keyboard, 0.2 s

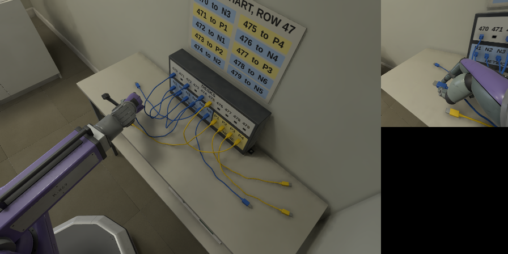R -242 785 651, -52 77 38, 60 0 80, 0, tips 15 37 121, 16 62 122, 7 33 70, -8 28 64, -17 31 56. Base. Camera 873, 4 82 56, 100 -5 0

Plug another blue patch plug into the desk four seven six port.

> d44 r30 s3 e10
